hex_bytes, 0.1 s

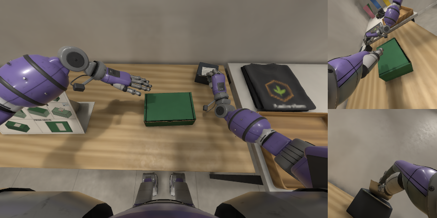R 248 498 472, -8 47 88, -5 -88 47, 0, tips 16 44 124, 22 55 125, 4 53 126, -12 49 121. L -161 436 305, 0 100 0, -98 0 -21, 30, tips 55 -104 74, 26 -144 96, 5 -153 102, -18 -145 97. Base. Head 0 62. Camera 1387, 0 88 47, 100 0 0

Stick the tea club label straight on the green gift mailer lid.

7FF86F79B800800800FFF800800800800800800800800800800800800800800800800800800B0D800800800800800800800800800800800800800800800800800
